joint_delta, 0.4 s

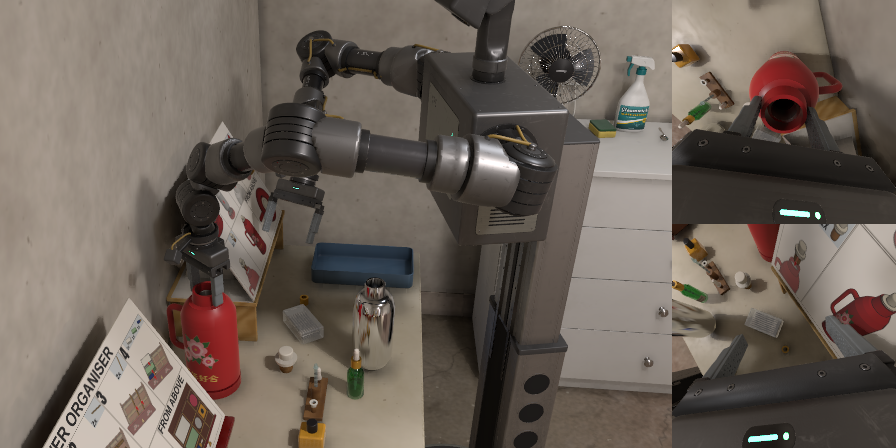R joints 87 54 -117 132 -31 -28 -87, 430 -194 1066, 33 47 -82, 82 -57 0, 110. L joints 103 -4 -135 67 -51 29 -154, 616 67 1091, 0 0 -100, 64 -77 0, 60. Torso joints 929. Base. Camera 525 1297 1955, -12 -86 -50, -99 13 1

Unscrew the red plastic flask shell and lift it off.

R500499500500500500501500 L495499498497502498499490 B500500500
